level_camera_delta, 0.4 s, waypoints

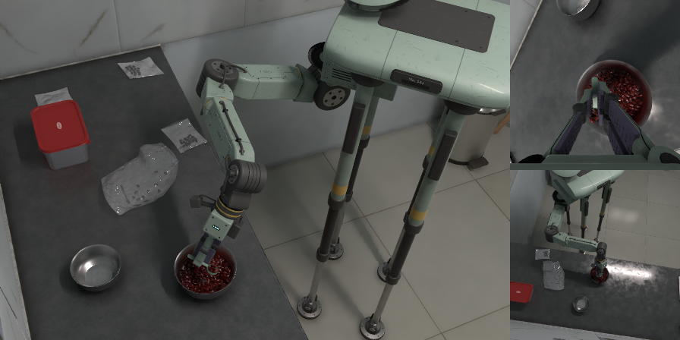R -72 1221 791, -40 87 -29, 29 42 86, 8. Camera 1325, 3 75 66, 100 -4 0

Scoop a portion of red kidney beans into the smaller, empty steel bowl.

R448502507508496495498
